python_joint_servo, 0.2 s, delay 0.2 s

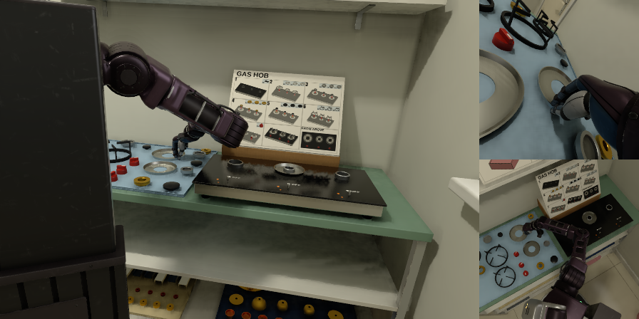R joints 14 59 -21 87 78 -43 -25, 502 -354 19, 13 6 -99, 90 40 14, 0, tips 14 34 104, 20 44 105, 5 45 104, -8 34 51, -18 33 46. Torso joints 713. Base. Camera -638 -135 417, 87 -37 -33, -37 -93 6
arm.servo_j([0.252, 1.033, -0.359, 1.514, 1.355, -0.742, -0.430])
arm.gripper.move(0.000)
arm.move_thumb(0.014, 0.034, 0.104)
arm.move_index(0.020, 0.044, 0.105)
arm.move_middle(0.005, 0.045, 0.104)
arm.move_ring(-0.008, 0.034, 0.051)
arm.move_little(-0.018, 0.033, 0.046)
torso.move(0.713)
base.move(0.000, 0.000, 0.000)

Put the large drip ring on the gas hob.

arm.servo_j([0.152, 1.065, -0.273, 1.568, 1.456, -0.638, -0.500])
arm.move_thumb(0.018, 0.068, 0.083)
arm.move_index(0.016, 0.028, 0.096)
arm.move_middle(0.003, 0.031, 0.096)
arm.move_ring(-0.008, 0.035, 0.048)
arm.move_little(-0.018, 0.034, 0.043)
